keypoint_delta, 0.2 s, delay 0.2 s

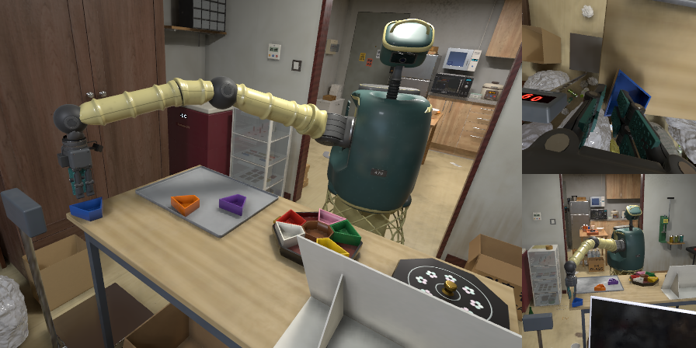R -533 488 864, 0 100 0, 73 0 -69, 22. Camera 565, 4 40 91, 100 -9 0

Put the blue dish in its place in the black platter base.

R507525498498499500498500500
